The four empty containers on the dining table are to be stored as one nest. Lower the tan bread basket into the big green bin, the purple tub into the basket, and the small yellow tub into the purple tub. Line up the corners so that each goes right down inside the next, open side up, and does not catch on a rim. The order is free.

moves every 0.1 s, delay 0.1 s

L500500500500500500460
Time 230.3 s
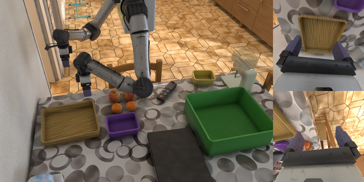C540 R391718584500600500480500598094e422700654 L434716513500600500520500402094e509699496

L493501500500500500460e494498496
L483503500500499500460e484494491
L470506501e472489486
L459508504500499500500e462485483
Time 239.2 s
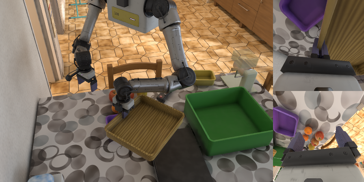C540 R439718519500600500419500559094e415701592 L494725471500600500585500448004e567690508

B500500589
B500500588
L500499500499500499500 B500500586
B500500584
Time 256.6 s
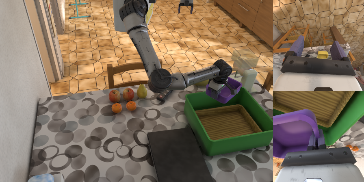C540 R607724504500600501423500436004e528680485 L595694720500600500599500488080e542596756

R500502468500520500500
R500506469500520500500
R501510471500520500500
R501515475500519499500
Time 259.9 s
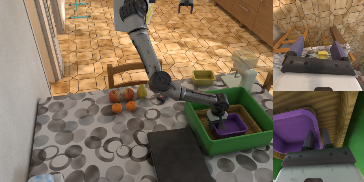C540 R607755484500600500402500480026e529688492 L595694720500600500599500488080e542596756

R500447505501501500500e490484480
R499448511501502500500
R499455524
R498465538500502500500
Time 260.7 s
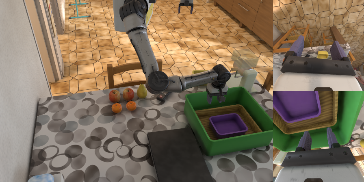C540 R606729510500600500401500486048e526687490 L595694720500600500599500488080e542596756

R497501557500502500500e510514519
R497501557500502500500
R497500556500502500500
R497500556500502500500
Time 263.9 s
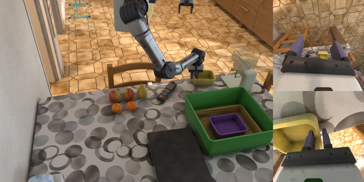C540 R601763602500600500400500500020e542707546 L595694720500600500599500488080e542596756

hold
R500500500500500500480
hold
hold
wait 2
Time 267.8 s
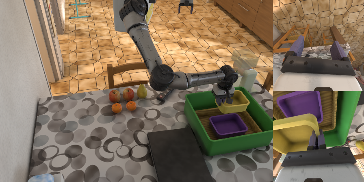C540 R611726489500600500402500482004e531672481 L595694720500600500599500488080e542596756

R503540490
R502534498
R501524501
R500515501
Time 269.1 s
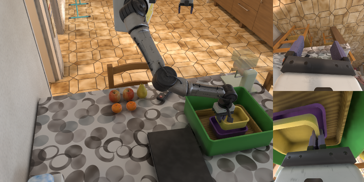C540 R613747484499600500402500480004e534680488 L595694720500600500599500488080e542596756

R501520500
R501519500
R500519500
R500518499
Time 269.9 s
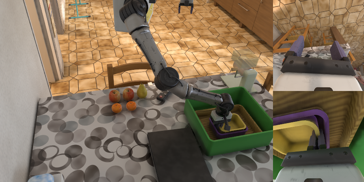C540 R613760484500600500402500480004e537684493 L595694720500600500599500488080e542596756

R500500500500500500515
R500500500500500500507
hold
hold
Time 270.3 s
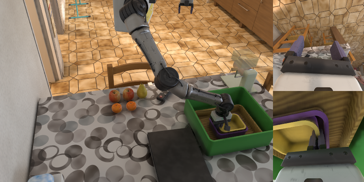C540 R613760484500600500402500480009e537684493 L595694720500600500599500488080e542596756

hold
R500500500
R500498500
R500491500
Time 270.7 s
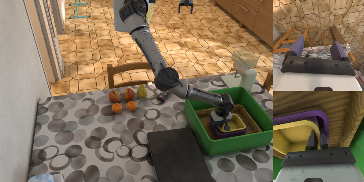C540 R613760484500600500402500480011e537684493 L595694720500600500599500488080e542596756

R500482500
R501470500
R500460500500500500540
R499451500500500500540e490481480
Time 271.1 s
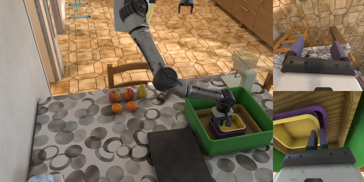C540 R613749484500600500402500480011e534680488 L595694720500600500599500488080e542596756

R497448501500500500540e489479479
R491448506501500500540
R483451511501500500540
R472459517500500501540
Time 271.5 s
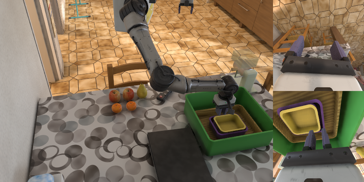C540 R609727487501600500402501480030e528672480 L595694720500600500599500488080e542596756

R464468521500500501540
R459476525501500501540
R459482524501500501532
R466487521
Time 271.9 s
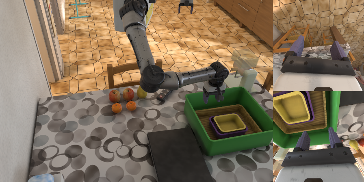C540 R594716496500600500402500480066e515668473 L595694720500600500599500488080e542596756

R476491515
R487496509
R495499503
hold
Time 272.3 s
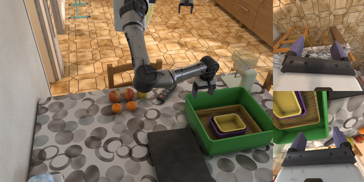C540 R587714500500600500402500480080e511666471 L595694720500600500599500488080e542596756

R500500500500500500500
R500500500
hold
hold
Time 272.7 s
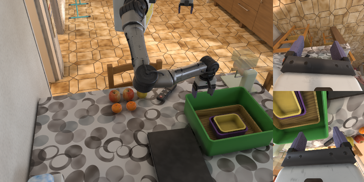C540 R587714500500600500402500480080e511666471 L595694720500600500599500488080e542596756

hold
hold
hold
hold
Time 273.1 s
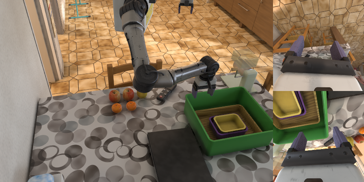C540 R587714500500600500402500480080e511666471 L595694720500600500599500488080e542596756

hold
hold
hold
hold
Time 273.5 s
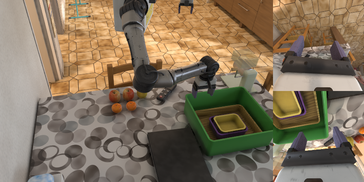C540 R587714500500600500402500480080e511666471 L595694720500600500599500488080e542596756

done
